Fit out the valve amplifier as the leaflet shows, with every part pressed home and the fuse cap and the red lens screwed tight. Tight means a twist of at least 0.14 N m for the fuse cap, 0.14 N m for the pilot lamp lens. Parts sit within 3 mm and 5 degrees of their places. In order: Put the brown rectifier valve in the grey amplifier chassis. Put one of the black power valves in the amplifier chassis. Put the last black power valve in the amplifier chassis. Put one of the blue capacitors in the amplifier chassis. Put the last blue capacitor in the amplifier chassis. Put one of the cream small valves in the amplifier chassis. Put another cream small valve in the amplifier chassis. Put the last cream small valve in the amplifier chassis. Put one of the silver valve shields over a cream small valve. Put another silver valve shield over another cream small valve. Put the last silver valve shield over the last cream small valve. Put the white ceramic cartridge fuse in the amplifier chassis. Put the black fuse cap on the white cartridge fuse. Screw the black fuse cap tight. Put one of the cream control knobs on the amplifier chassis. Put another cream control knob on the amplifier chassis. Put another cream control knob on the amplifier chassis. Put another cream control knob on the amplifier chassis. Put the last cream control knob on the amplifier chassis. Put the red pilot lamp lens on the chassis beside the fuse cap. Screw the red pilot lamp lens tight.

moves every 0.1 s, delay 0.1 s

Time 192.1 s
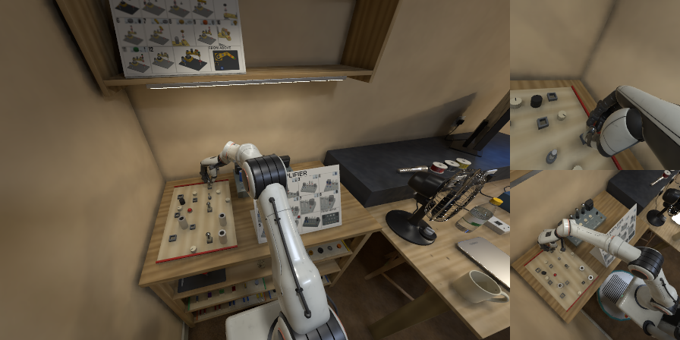C538 R431664437482598497424488563013t521548677i534582678m509582678r486558587l470557579e504570332

R501493499l501501497
R501490500r500501496l501501497
R501487500r500501496l500501497
R502479499500501500500i497487495
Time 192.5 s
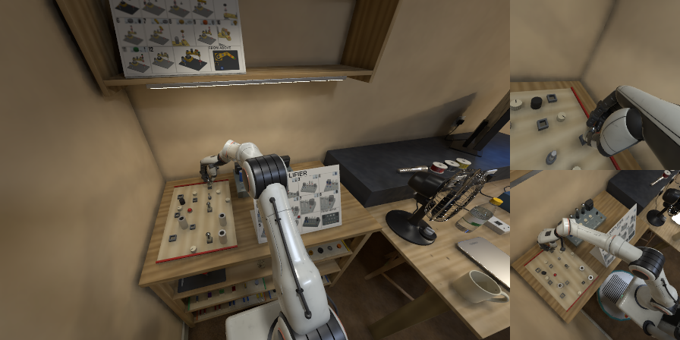C538 R431662437481598497424488563010t521550677i534581678m509581678r486559583l470558575e504569331

R504473498500502500500r499502498
R511474495501506500500t503524492i497486495m499489495
R519481493500511500500t504527490i497485494m499488494
R525487491500514500500t504524491i497487495m499489495r500500499l500501499
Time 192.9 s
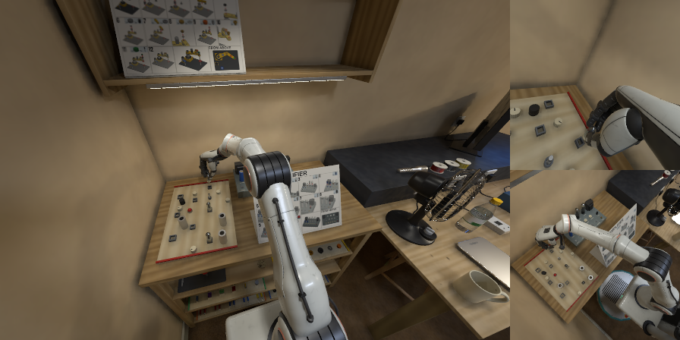C538 R433653436481598498427487567010t521550677i534581678m509581678r485561580l469559573e506564327

R528490491500515499500t504527490i497485495m499488495
R528492490500515499500t504530489i497483494m499486494
R528492490500515499500t505532488i496482493m499486493
R528492490500515499500
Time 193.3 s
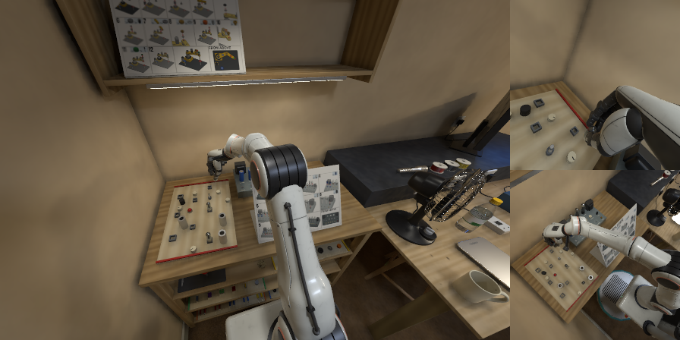C538 R444648433481598502443487581009t521550676i534581678m509580678r486561579l468560572e511553316

R528491491500515499500
R527491491500515499500
R527492492500516498500
R527492492500515498500
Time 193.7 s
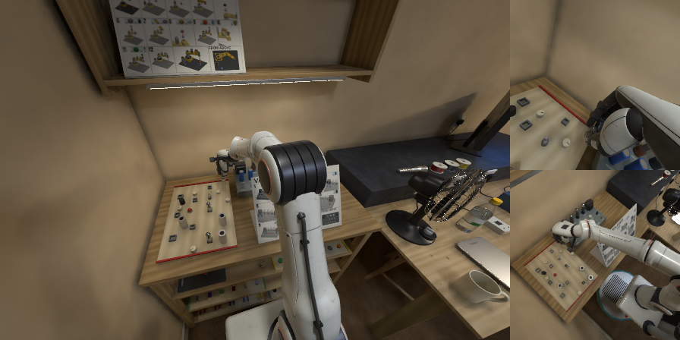C538 R456645429481598507464487592009t521550676i534581678m509580678r486561579l468560572e514546307

R528493492499515499500
R529495495499516499500
R529497500500516498500
R529499504500516498500
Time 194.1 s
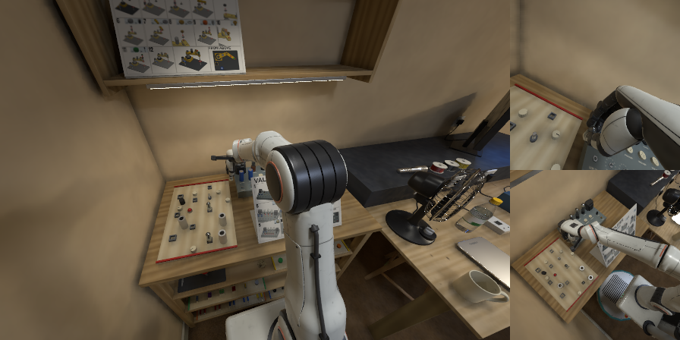C538 R467642427484598510486487598009t521550676i534581678m509580678r486561579l468560572e517542299

R529500505500516499500
R529499505500515499500
R529500505500515498500
R529500505500516498500
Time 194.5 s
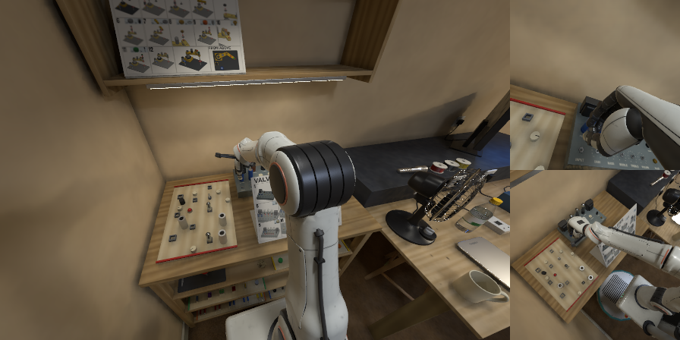C538 R480642429487598514510487599009t521550676i534581678m509580678r486561579l468560572e518542297

R529500505500516499500
R529500506500516499500
R529500506500516499500
R529500506500516499500
